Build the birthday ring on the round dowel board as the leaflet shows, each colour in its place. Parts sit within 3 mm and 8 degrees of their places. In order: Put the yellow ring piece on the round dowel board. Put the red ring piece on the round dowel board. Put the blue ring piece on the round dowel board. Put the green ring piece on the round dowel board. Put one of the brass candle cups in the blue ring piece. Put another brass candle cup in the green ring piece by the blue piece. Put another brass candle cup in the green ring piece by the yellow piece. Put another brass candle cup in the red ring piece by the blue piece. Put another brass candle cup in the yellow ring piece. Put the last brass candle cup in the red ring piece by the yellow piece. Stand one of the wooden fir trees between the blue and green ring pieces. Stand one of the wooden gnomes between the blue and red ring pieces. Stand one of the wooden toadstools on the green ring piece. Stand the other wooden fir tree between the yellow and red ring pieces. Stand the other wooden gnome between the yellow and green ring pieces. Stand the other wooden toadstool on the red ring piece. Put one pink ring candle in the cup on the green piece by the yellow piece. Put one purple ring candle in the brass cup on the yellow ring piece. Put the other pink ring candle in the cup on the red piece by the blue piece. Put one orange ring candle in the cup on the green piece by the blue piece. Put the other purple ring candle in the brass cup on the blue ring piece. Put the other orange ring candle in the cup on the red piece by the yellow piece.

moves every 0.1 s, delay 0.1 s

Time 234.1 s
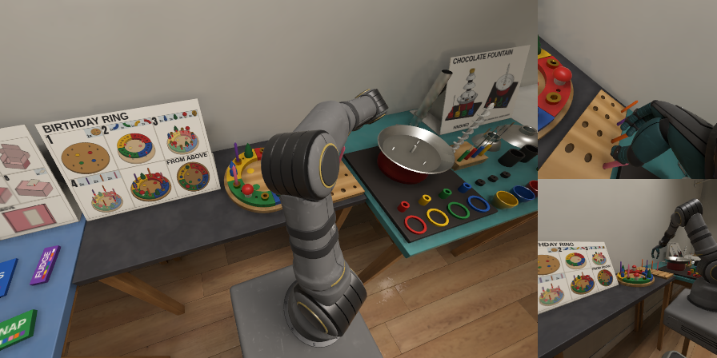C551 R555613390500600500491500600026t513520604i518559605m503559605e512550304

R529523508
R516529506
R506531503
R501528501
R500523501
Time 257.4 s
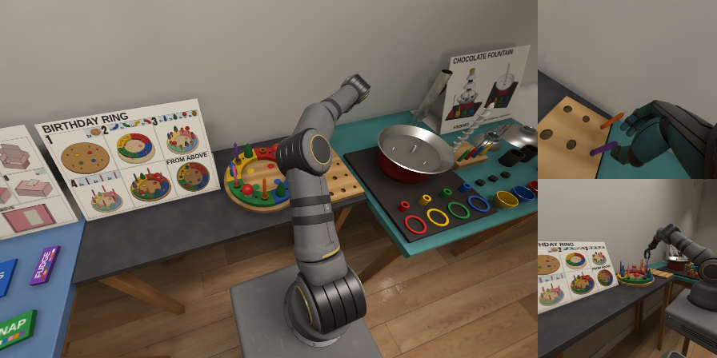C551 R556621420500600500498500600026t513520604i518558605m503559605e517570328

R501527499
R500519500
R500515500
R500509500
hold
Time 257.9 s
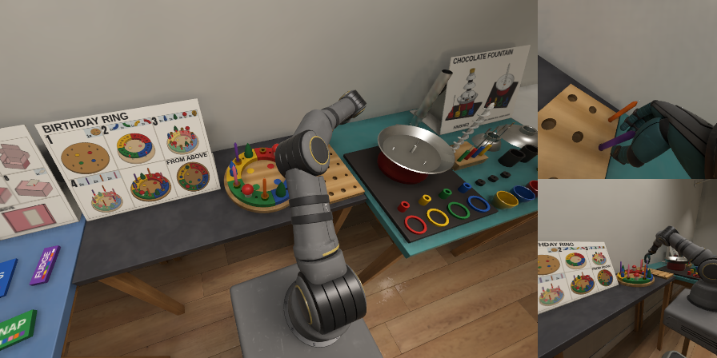C551 R557630420500600500498500600026t513520604i518558605m503559605e517572329

hold
Rt500502500i500497500m500498500
Rt500504500i500495500m500495500
Ri500495500
Rt500504500i500494500m500495500
Rt500503500i500494500m500495500
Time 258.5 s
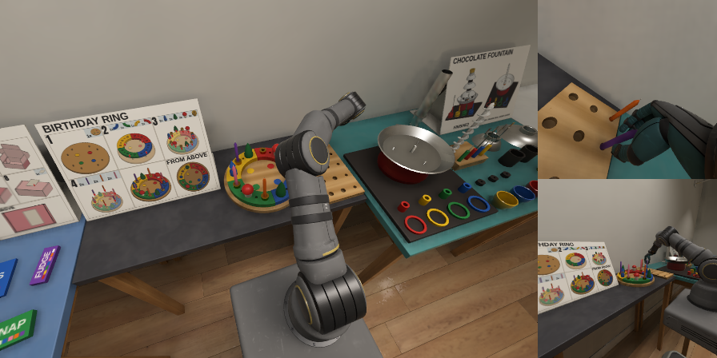C551 R557631420500600500498500600019t513523604i518554606m503555605e517573329

Rt500503500i500494500m500495500
Rt500503500i499494500m500495500
Rt500503500i499494500m500495500
Rt500504500i500494499m500495500
Rt500499500i500499499m500495500
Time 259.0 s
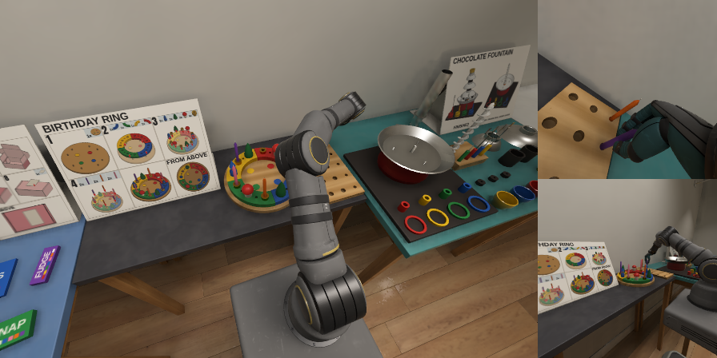C551 R557631420500600500498500600008t513527604i518546606m503548605e517573329

Rt500502500i500496499m500500499
Rt501507498i499494498m500500499
Rt501511497i499491497m500499499
Rt501512496i499491496m500498499
Ri499490496m500498499
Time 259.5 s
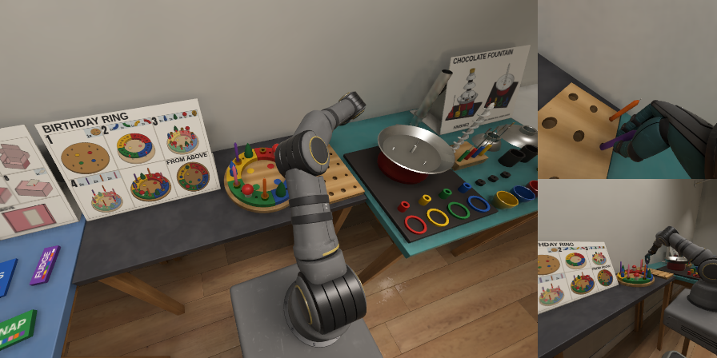C551 R557631420500600500498500600005t512527604i518545606m503544604e517573329

Rt502511497
Rt503510497
hold
hold
R501496499
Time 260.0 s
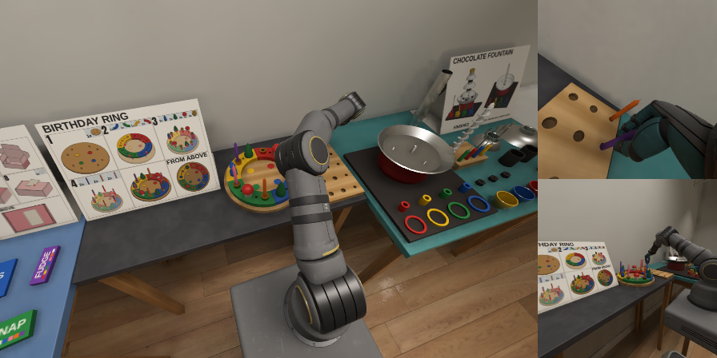C551 R557631420500600500498500600003t512529604i518545606m503543603e517573329

R501492499
R501489500
R500487500
R500486500
R499484500
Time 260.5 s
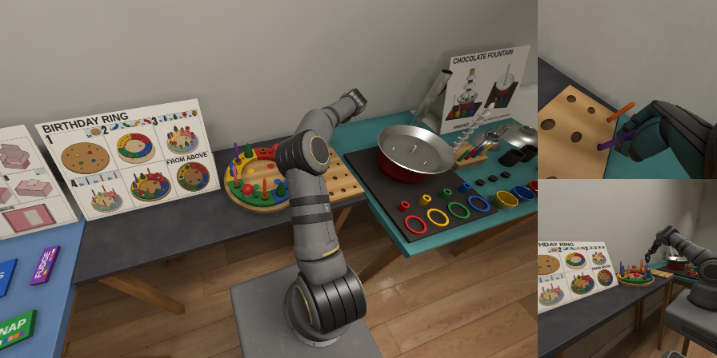C551 R557628420500600500498500600003t512529604i518545606m503543603e517572329

R497480500
R492477499
R483477493500499500500
R475479485500498500500t504510497i499489496
R474483471500494500500
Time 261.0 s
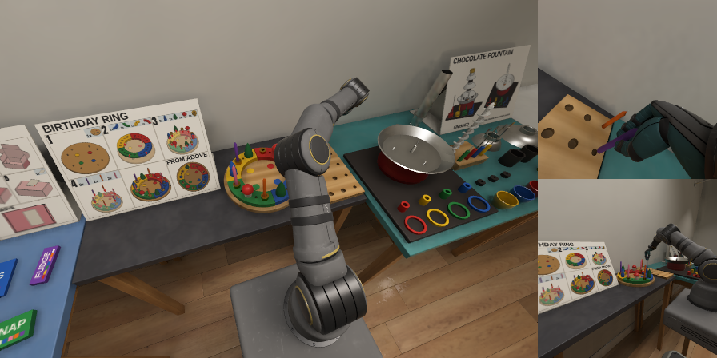C551 R554620419500600500498500600002t512529604i518545606m503543603e516569327

R477488458500489500500
R482492448499485500500
R484495442499483500500
R485495439499482500500
R485495439499482500500
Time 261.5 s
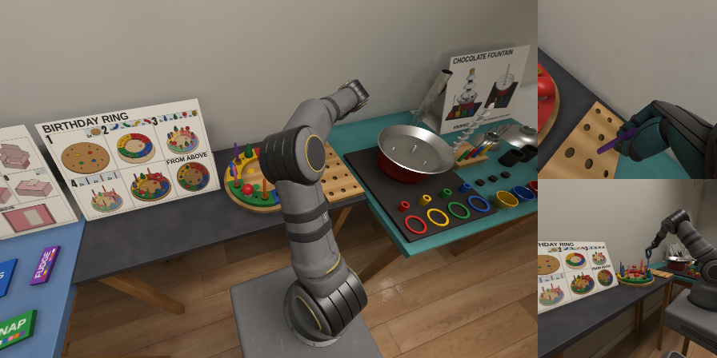C551 R545615402501600501483499599003t512529604i518545606m503543603e510555312

R485495443499483501500
R484496448499484501500
R480499455499485500500e515484455
R473500460499486500500e493493465
R466500465499487500500e470502474
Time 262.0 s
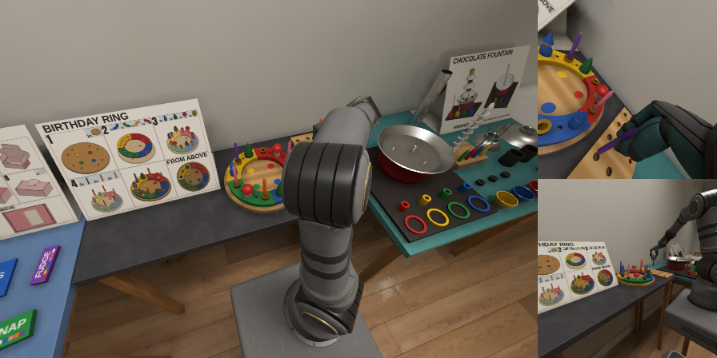C551 R539613380500600502462499592003t512529604i518545606m503543603e517543289

R461497471500489500500e460507477
R461498477501491500500e463509479
R466502484501493500500e473508482
R475508489501495500500
R486512494
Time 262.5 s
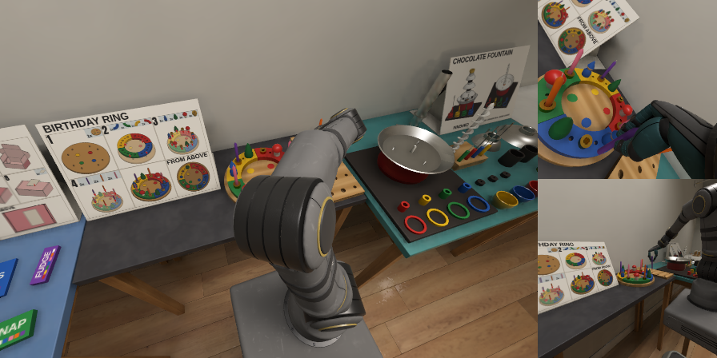C551 R523613366500600502446498584002t512529604i518545606m503543603e504545279

R494514498t504507499i499491497m500501501
R499513500t503504499i499493498
R501510500
R501506500
Rt502507498i500494498
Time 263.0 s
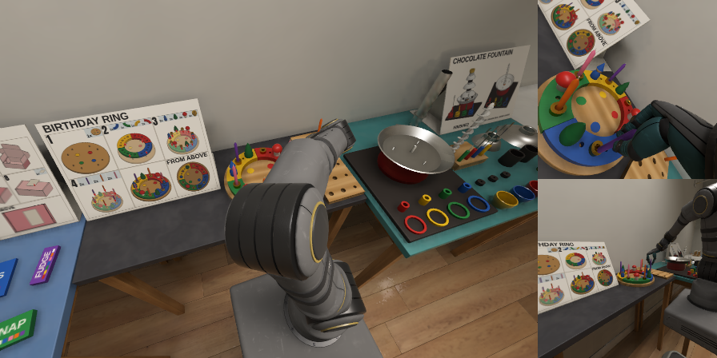C551 R519618365500600503444498583004t513527605i518544606m503543604e503546278

hold
hold
R500500502499500501500
R499500503499500502500t502508498
R498501504499500503500
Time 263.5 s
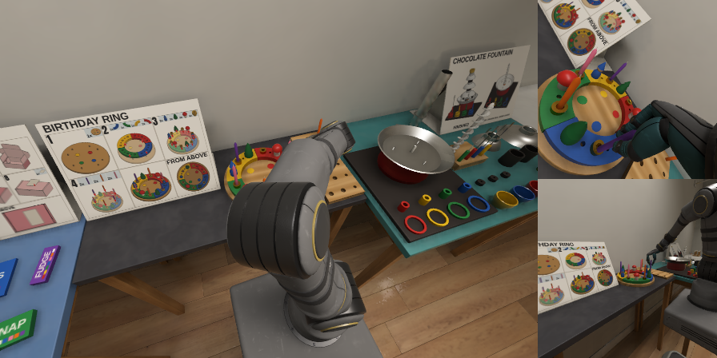C551 R519619365500600503444498583004t514527605i518543606m503543604e503545278

R498501504499500503500
hold
hold
hold
hold
